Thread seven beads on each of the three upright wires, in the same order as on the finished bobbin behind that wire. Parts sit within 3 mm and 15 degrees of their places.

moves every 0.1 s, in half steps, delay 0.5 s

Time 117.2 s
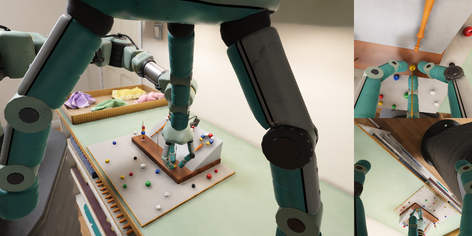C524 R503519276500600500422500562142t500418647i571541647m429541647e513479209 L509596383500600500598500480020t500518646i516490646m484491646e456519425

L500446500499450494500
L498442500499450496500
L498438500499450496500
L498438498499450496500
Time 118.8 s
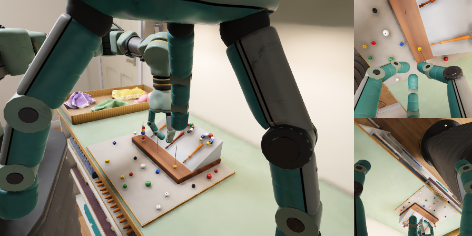C524 R503519276500600500422500562142t500418647i571541647m429541647e513479209 L500572381510599503564491577017t500517646i514492646m486492646e446513430

L496556502499450494500
L502556504499450494500e505536495
L506552503499450496500
L506548501499452496500
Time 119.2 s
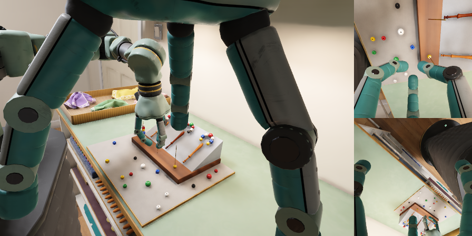C524 R503519276500600500422500562142t500418647i571541647m429541647e513479209 L493577380511599505543491590019t500517647i515491646m485491647e443516432

L504544501499460496500
L502538502499470496500
L502532502500482498500
L502526504
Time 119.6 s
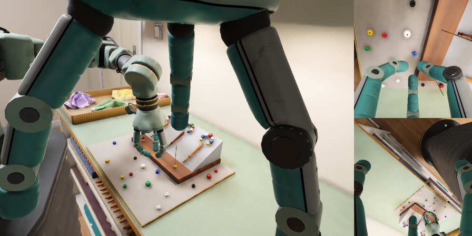C524 R503519276500600500422500562142t500418647i571541647m429541647e513479209 L493586381512599507516491598020t500517647i515491646m485491647e442523432

L502520502
L502516502
L502512500
L500508498
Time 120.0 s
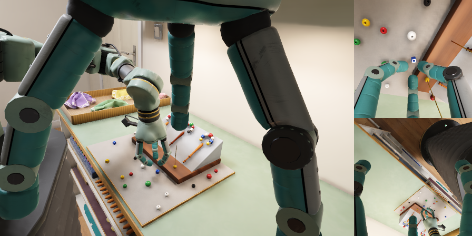C524 R503519276500600500422500562142t500418647i571541647m429541647e513479209 L494594381512599509493491599020t500517647i515491646m485491647e443529431

L498504498
hold
hold
hold
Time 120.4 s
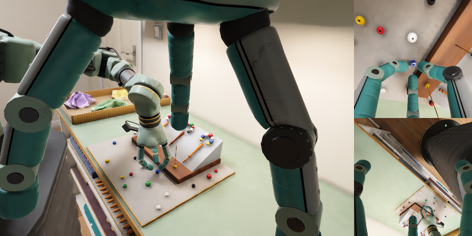C524 R503519276500600500422500562142t500418647i571541647m429541647e513479209 L494598382512599510491491599020t500517647i515491646m485491647e443531430

L500502500
L500506500
L502512502
L502514502
L502516502
L502514502
